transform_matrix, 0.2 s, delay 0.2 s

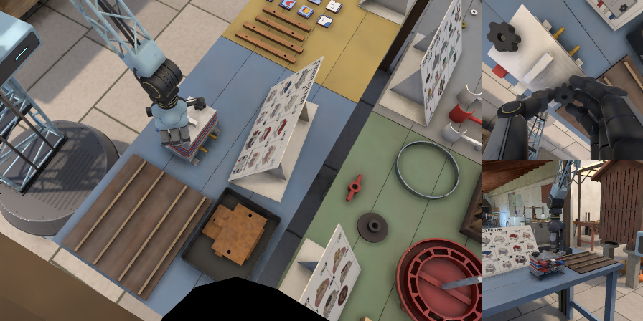R 684 182 144, 0 1 -100, 62 -78 0, 33, tips 0 -26 176, 30 19 176, 0 30 179, -30 17 176. Base. Camera 1105 -264 1222, -16 38 -91, 89 45 3
matrix: 0.781 0.625 0.000 0.684 0.625 -0.781 0.006 0.182 0.004 -0.005 -1.000 0.144; gripper: 0.033; thumb: 0.000 -0.026 0.176; index: 0.030 0.019 0.176; middle: 0.000 0.030 0.179; ring: -0.030 0.017 0.176
base: 0.000 0.000 0.000

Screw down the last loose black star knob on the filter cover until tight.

matrix: 0.987 -0.160 -0.004 0.684 -0.160 -0.987 -0.001 0.181 -0.004 0.002 -1.000 0.144; gripper: 0.017; thumb: 0.000 -0.022 0.175; index: 0.030 0.021 0.177; middle: 0.000 0.021 0.177; ring: -0.030 0.019 0.177
